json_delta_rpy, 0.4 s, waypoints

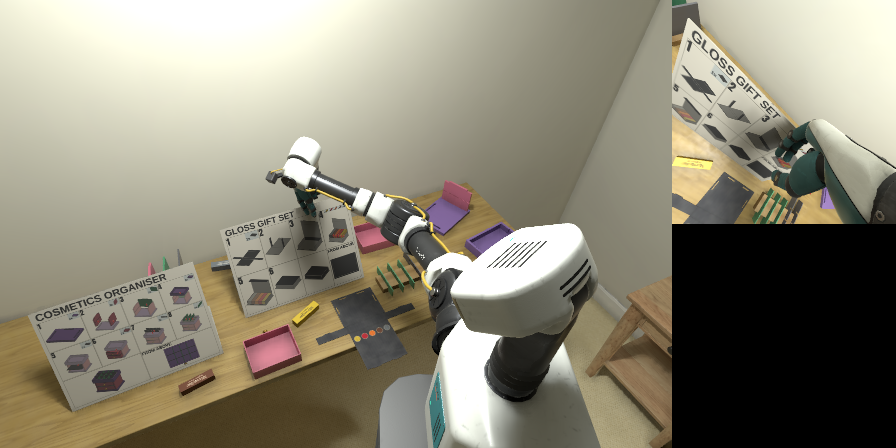R 337 -683 1095, -30 28 -91, 44 -81 -39, 18, tips 15 30 125, 24 63 126, 6 63 125, -10 40 66, -21 39 60. Base. Camera 190 287 1981, 5 -72 -69, -100 -6 -2

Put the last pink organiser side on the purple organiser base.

{"arm": {"position": {"x": 4.7, "y": 3.6, "z": 0.8}, "rotation": {"roll": -0.2, "pitch": 0.2, "yaw": 0.1}, "thumb": {"thumb_x": 0.1, "thumb_y": -0.1, "thumb_z": 0.0}, "middle": {"middle_x": 0.0, "middle_y": 0.6, "middle_z": 0.1}, "ring": {"ring_x": 0.0, "ring_y": -0.1, "ring_z": 0.0}, "little": {"little_x": 0.8, "little_y": -0.1, "little_z": 0.1}}, "base": {"forward": 47.1, "left": -1.5, "turn_left": 1.2}}
